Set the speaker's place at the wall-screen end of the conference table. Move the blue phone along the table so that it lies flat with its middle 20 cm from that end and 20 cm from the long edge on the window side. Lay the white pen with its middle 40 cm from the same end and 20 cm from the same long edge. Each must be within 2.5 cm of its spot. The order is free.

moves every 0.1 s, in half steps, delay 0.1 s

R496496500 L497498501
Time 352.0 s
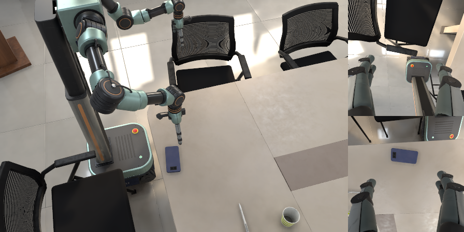C554 R489812457499600501475499597126t500425646i512574647m488574647e433710420 L493825640500600500525500403126t500575645i512426647m488426647e416774622

Rt500508503i500496502m500496502
Rt500532510i500481507m500481507
Rt500565508i500458510m500458510
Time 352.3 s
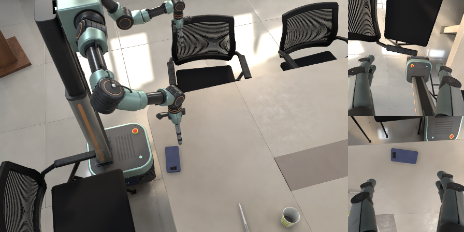C554 R489812457499600501475499597126t500429647i512572648m488572648e433710420 L493825640500600500525501403126t500575645i512426647m488426647e417774622

Rt500589493i500447508m500447508
Rt500586475i500451502m500451502
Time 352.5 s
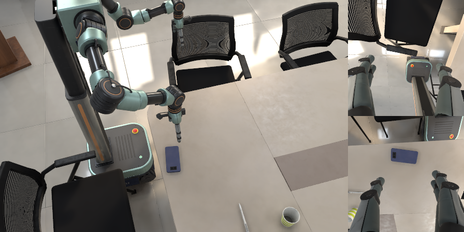C554 R489812457499600501475499597065t500468656i512549655m488549655e433710420 L493825640500600500525501403126t500575645i512426647m488426647e417774622

Rt500557475i500469499m500469499
hold
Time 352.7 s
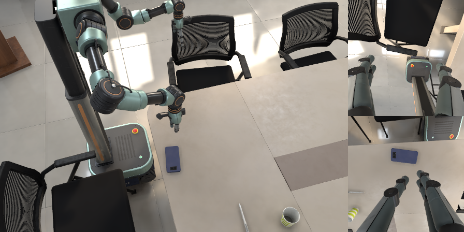C554 R489812457499600501475499597000t500519645i512522657m488522657e433710420 L493825640500600500525501403126t500575645i512426647m488426647e417774622

Rt500519487
Rt500516489i500487498m500487498
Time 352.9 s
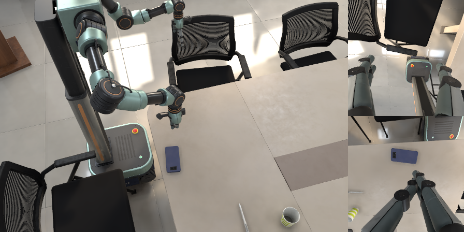C554 R489812457499600501475499597000t500522643i512523658m488523658e433710420 L493825640500600500525501403126t500575645i512426647m488426647e417774622

hold
R496498505503500499500
R494502513507500499500
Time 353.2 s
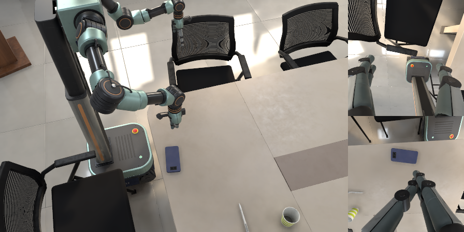C554 R489812457499600501475499597000t500522643i512523657m488523657e433710420 L493825640500600500525501403126t500575645i512426647m488426647e417774622

R493506521512502498500t500515490i500486498m500486498
R493506527516502498500t500516488
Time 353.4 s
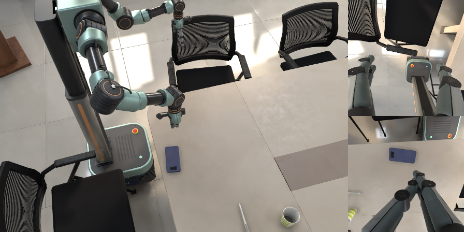C554 R489813459500600506476495597000t500522643i512523657m488523657e431712420 L493825640500600500525500403126t500575645i512426647m488426647e417774622

R494508534521502496500t500515490
R495510541526504496500t500517488
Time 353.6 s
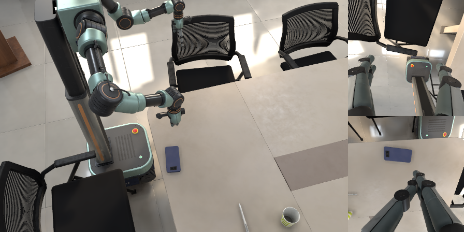C554 R488814462500599511476490597000t500521644i512523657m488523657e431713420 L493825640500600500525501403126t500575645i512426647m488426647e417774622

R499510548531506494500t500517489i500487498m500487498
R501508553534508491500t500517488
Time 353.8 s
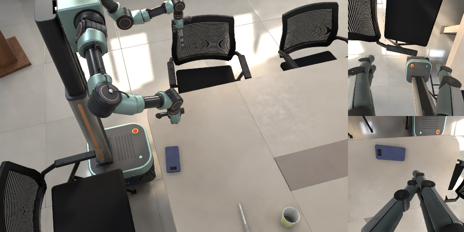C554 R489815468503597523478478595000t500521643i512523657m488523657e428717420 L493825640500600500525500403126t500575645i512426647m488426647e417774622

R505506554536510487500t500516489
R511502555538514484500t500518487
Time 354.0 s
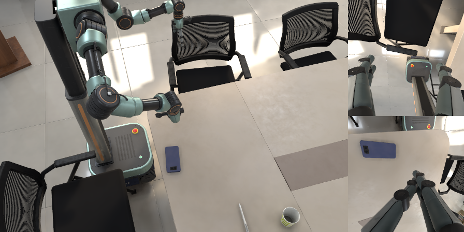C554 R490816474508593535480467592000t500521644i512523657m488523657e426719420 L493825640500600500525501403126t500575645i512426647m488426647e417774622

R517500551538516482500t500516489
R525496548540522478500t500517488
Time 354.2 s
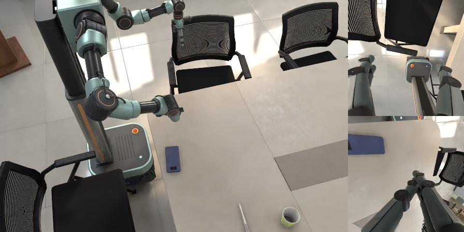C554 R492816479516587547483456588000t500521643i512523657m488523657e423722420 L493825640500600500525501403126t500575645i512426647m488426647e417774622

R533492538539528475500t500516489
R538492523535532474500t500517488
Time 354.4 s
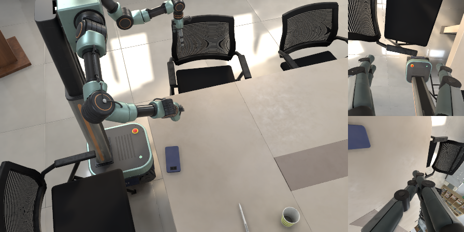C554 R496816484528578556487445582000t500521643i512523657m488523657e420726420 L493825640500600500525501403126t500575645i512426647m488426647e417774622

R542494509532540472500t500516489
R541498492526546474500t500517488
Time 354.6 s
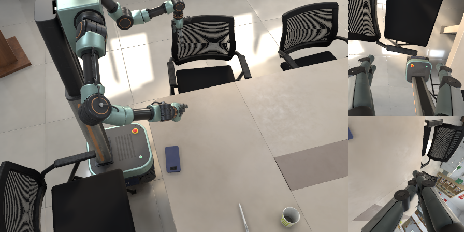C554 R501815485543567560492436577000t500521643i512523657m488523657e415732422 L493825640500600500525501403126t500575645i512426647m488426647e417774622

R540506469522552475500t500516489
R534516447516558479500t500517488
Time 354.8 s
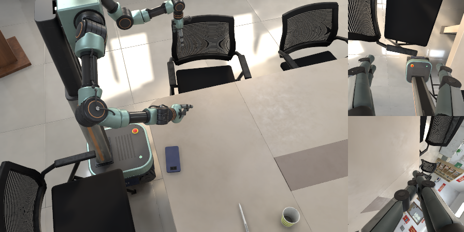C554 R506815482560558556500430572000t500521643i512523657m488523657e410737424 L493825640500600500525500403126t500575645i512426647m488426647e417774622

R519528430507562483500t500516489
R502542414500566491500t500517488
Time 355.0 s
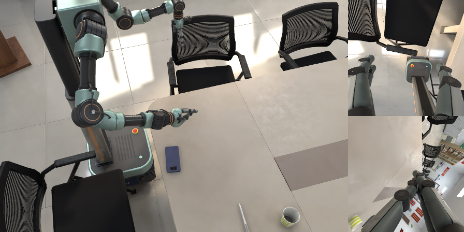C554 R509818475574552543511428568000t500522643i512523657m488523657e405742426 L493825640500600500525501403126t500575645i512426647m488426647e417774622

R481554402494568498500t500516489
R463562399487566505500t500517488
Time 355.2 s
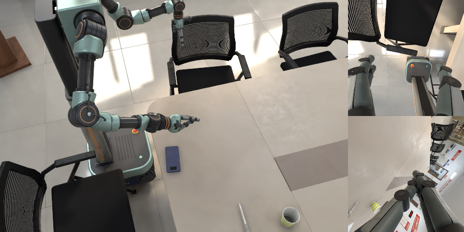C554 R509822467581551528523428566000t500522643i512523657m488523657e402745428 L493825640500600500525501403126t500575645i512426647m488426647e417774622

R448560403480560511500t500516489
R437552409474552515500t500517488
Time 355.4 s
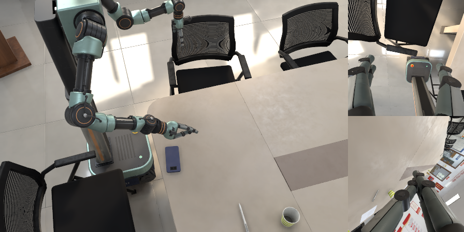C554 R504831453583556501543434561000t500522643i512523657m488523657e394750433 L493825640500600500525501403126t500575645i512426647m488426647e417774622

R432540416468548519500t500516489
R430526424465542520500t500517488
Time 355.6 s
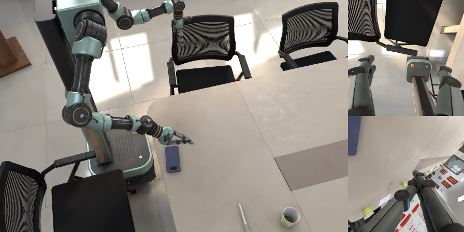C554 R496836443578560481558444559000t500522643i512523657m488523657e391752435 L493825640500600500525501403126t500575645i512426647m488426647e417774622

R427514431464538522500t500516489
R423508436466536522500t500517488
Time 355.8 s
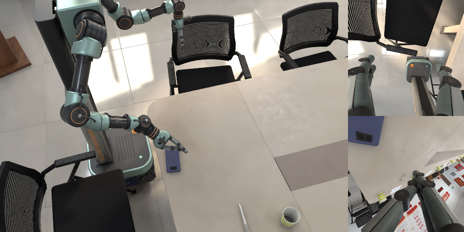C554 R491838437571562468567453557000t500522643i512523657m488523657e390753436 L493825640500600500525500403126t500575645i512426647m488426647e417774622

R416504442470540524500t500515489
R416502453480546522500t500517488
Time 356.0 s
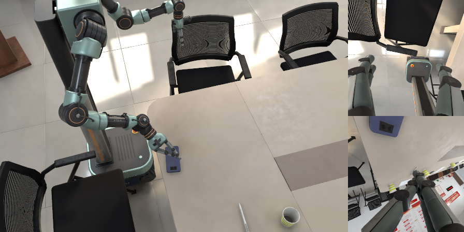C554 R482839430561563452578465553000t500522643i512523657m488523657e387754437 L493825640500600500525500403126t500575645i512426647m488426647e417774622

R427500468495560511500t500516489
R453502493512576492500t500518487
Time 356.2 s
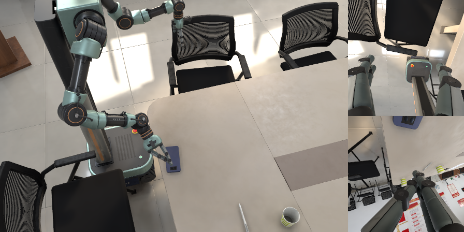C554 R471839425542564436590474534000t500521643i512523657m488523657e385756440 L493825640500600500525500403126t500575645i512426647m488426647e417774622

R480506515524582475500t500516489
R504508530529578464500t500517488
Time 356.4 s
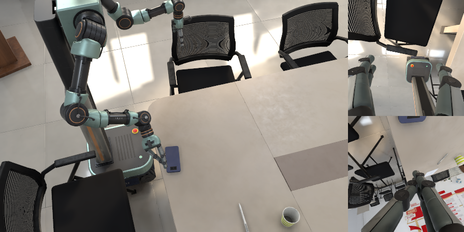C554 R468840426528567431594465504000t500522643i512523657m488523657e388761444 L493825640500600500525501403126t500575645i512426647m488426647e417774622

R515508537529570463500t500516489
R518506538527564464500t500517488
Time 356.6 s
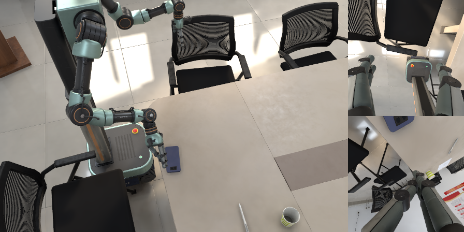C554 R470841430520571432586454477000t500522643i512523657m488523657e391764447 L493825640500600500525501403126t500575645i512426647m488426647e417774622

R519504541525562467500t500515489
R519502541524560469500t500517488
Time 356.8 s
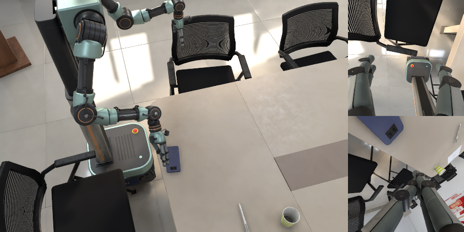C554 R472842434513575435572447454000t500522643i512523657m488523657e394767450 L493825640500600500525501403126t500575645i512426647m488426647e417774622

R520500544521556472500t500516489
R520500544519552476500t500517488
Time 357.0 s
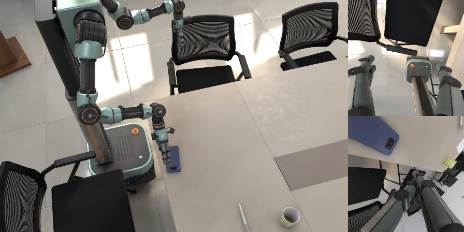C554 R473843437509578438559445440000t500522643i512523657m488523657e396768451 L493825640500600500525501403126t500575645i512426647m488426647e417774622

R518498545518550477500t500516489
R517496542517546481500t500517488
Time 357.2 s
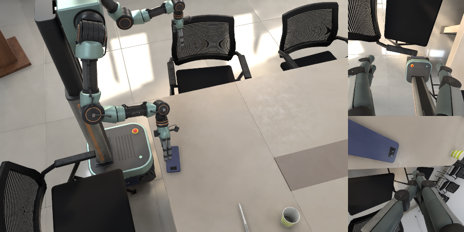C554 R475843442505581442542445427000t500522643i512523657m488523657e399771453 L493825640500600500525501403126t500575645i512426647m488426647e417774622

R516496539516542483500t500515489
R516496539515538487500t500517488
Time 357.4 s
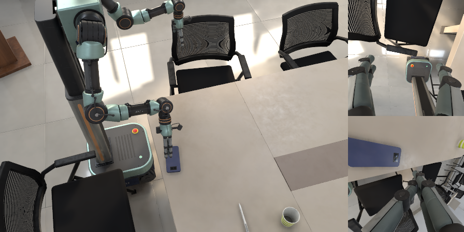C554 R477843446502584446526448419000t500522643i512523657m488523657e402772455 L493825640500600500525500403126t500575645i512426647m488426647e417774622

R515494537512536488500t500515489
R514492532509532489500t500517488
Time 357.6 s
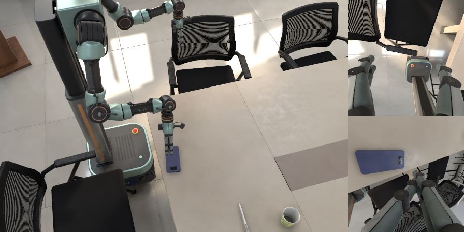C554 R479842451498587451509451413000t500522643i512523657m488523657e406774458 L493825640500600500525501403126t500575645i512426647m488426647e417774622

R511492529508528491500t500516489
R509494526508522492500t500517488
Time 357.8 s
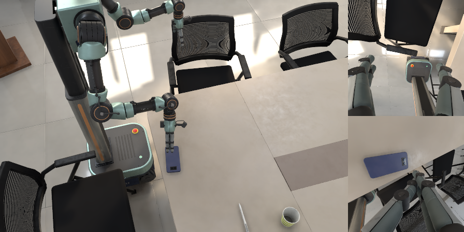C554 R481842454496589454498454411000t500522643i512523657m488523657e408775459 L493825640500600500525500403126t500575645i512426647m488426647e417774622

R506496522507518494500t500515489
R505494518506514496500t500517488
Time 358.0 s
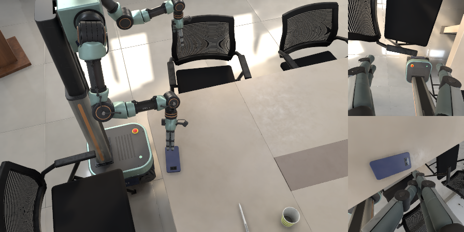C554 R482842457495590457490456411000t500522643i512523657m488523657e409775460 L493825640500600500525500403126t500575645i512426647m488426647e417774622

R503494512503512497500t500515489
R501496507503508499500t500517488
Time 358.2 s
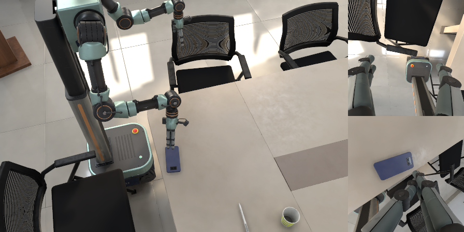C554 R482841458494591458487458410000t500522643i512523657m488523657e410775461 L493825640500600500525500403126t500575645i512426647m488426647e417774622

Rt500516489
Rt500517488
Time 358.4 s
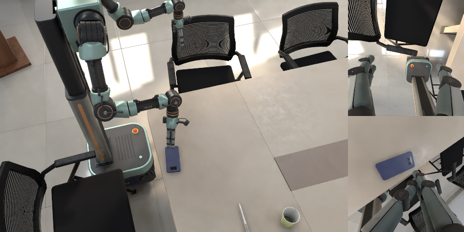C554 R483841459493591459485458410000t500522643i512523657m488523657e411776461 L493825640500600500525500403126t500575645i512426647m488426647e417774622

Rt500515490
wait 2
Rt500516488
Rt500515490
R497496501t500517488
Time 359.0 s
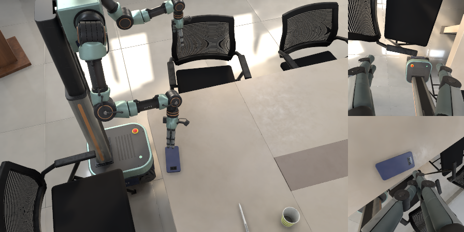C554 R483841458493591459485458410000t500522643i512523657m488523657e411776461 L493825640500600500525500403126t500575645i512426647m488426647e417774622

Rt500516489
Rt500515490
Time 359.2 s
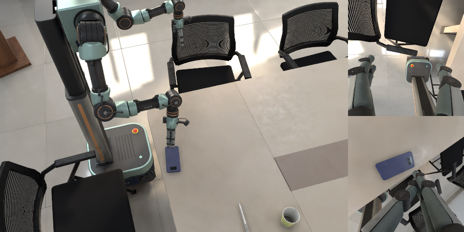C554 R482841459493591459485458410000t500523643i512523657m488523657e411776461 L493825640500600500525500403126t500575645i512426647m488426647e417774622

Rt500516489
R497498501t500514490
Rt500515490 L497496501
L497488501501500498500
Rt500516488 L497476501501500494500
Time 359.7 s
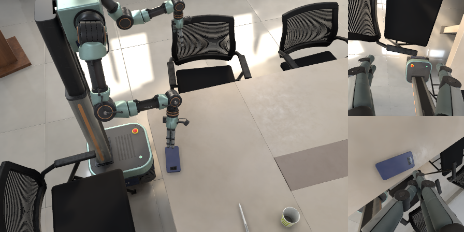C554 R482841459493591459485458410000t500522643i512523657m488523657e411776461 L493824640500600500525500403126t500575645i512426647m488426647e416774622

Rt500514490 L497456501503500488500
Rt500515490 L496438500505500485500
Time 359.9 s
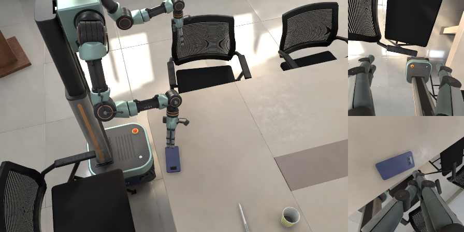C554 R482841459493591459485458410000t500522643i512523657m488523657e411776461 L493822640502600501525500403126t500575645i512426647m488426647e416774621

Rt500516489 L496420498504500480500
Rt500517488 L495414496505500478500
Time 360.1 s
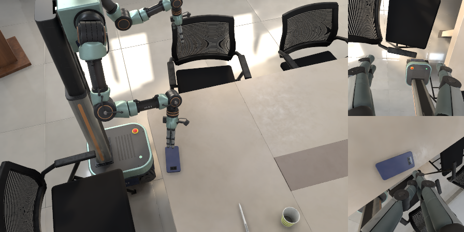C554 R482841459493591459485458410000t500522643i512523657m488523657e410776461 L493815640509600503525501403126t500575645i512426647m488426647e413776621

Rt500516489 L494416498505500478500
Rt500514490 L494434498505500483500
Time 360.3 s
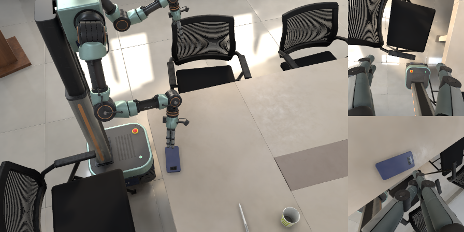C554 R482841459493591459485458410000t500523643i512523657m488523657e410776461 L493807640515599504525500403126t500575645i512426647m488426647e412776620

L496452500503500488500
L497470501502500494500
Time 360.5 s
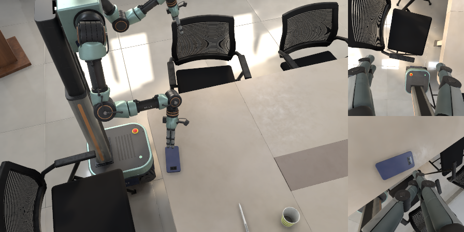C554 R482841459493591459485458410000t500523643i512523657m488523657e411776461 L493800640522597506525500403126t500575645i512426647m488426647e410777620

Rt500515489 L497484503501500498500
Ri500487498m500487498
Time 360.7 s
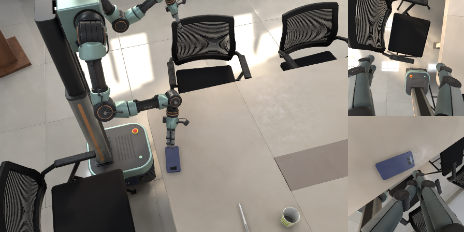C554 R482841459493591459485458410000t500522643i512523657m488523657e411776461 L493797640525597507525501403126t500575645i512426647m488426647e410777620

Rt500517488 L497498501
Rt500516489
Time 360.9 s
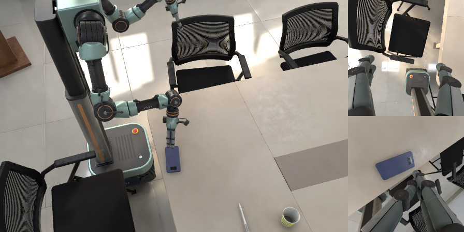C554 R482841459493591459485458410000t500522643i512523657m488523657e411776461 L493796640525597507525500403126t500575645i512426647m488426647e410777620

hold
Rt500516489
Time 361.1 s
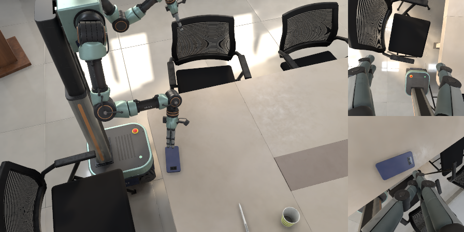C554 R482841459493591459485458410000t500523642i512523657m488523657e411776461 L493796640525597507525500403126t500575645i512426647m488426647e411777620

Rt500514490 L497498501
hold
Rt500514490
Rt500516488
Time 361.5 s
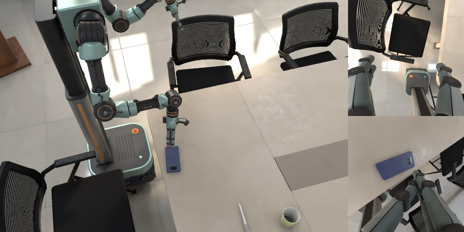C554 R482841459493591459485458410000t500523643i512523657m488523657e411776461 L493796640525597507525500403126t500575645i512426647m488426647e411777620

Rt500515489
hold
R497502501t500516488 L497502501
R497516501t500515489e500518500 L497516501e500518500
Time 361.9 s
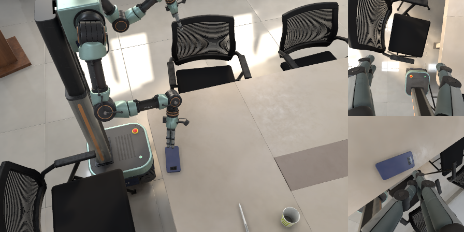C554 R482841459493591459485458410000t500522643i512523657m488523657e410776461 L493796640525597507525500403126t500575645i512426647m488426647e411777620

R497534501e502536501 L496534500e500536500
R498548499t500516488e501546503 L496548500e498546499
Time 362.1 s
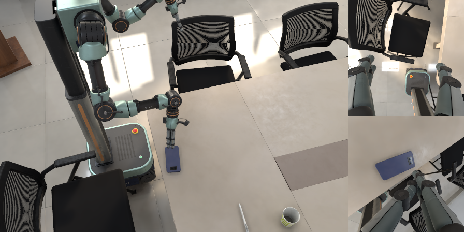C554 R482844459493591459485458410000t500522643i512523657m488523657e410779461 L493799640525597507525500403126t500575645i512426647m488426647e410781620

R498552499t500515489e502546505 L497552501e496546498
R499546502e500544504 L499548502e498544499
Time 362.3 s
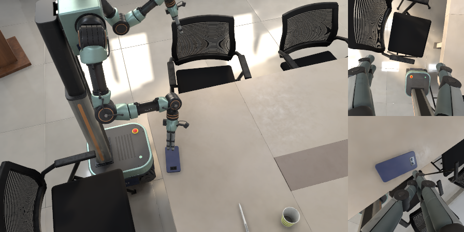C554 R482849458493591459485458410000t500522643i512523657m488523657e410784461 L493804640525597507525500403126t500575645i512426647m488426647e410785620

R497540501t500516488e501544503 L497542501e500542500
R497538501t500515489e500542500 L498538499e502542501
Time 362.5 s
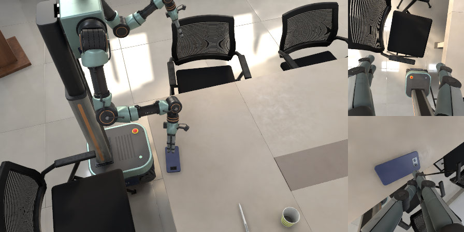C554 R482853458493591459485458410000t500522643i512523657m488523657e410786462 L493808640525597507525501403126t500575645i512426647m488426647e410788620

R497530501e502540496 L498530499e504540500
R497516501e501530494 L498516499e506528501
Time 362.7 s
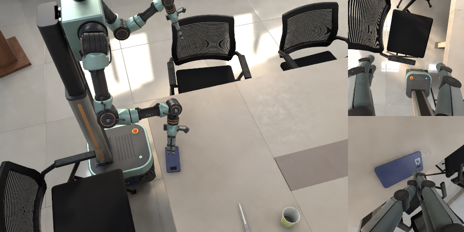C554 R482857459493591459485458410000t500522643i512523657m488523657e410791462 L493813640525597507525500403126t500575645i512426647m488426647e410792620

R498504499t500516488 L497504501
Rt500515489
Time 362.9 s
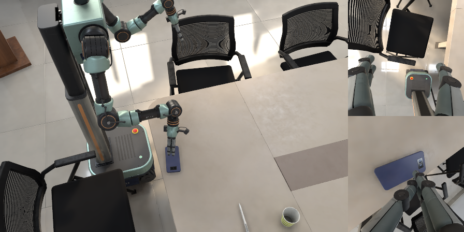C554 R482860459493591459485458410000t500522643i512523657m488523657e410794461 L493815640525597507525500403126t500575645i512426647m488426647e410796620

hold
hold
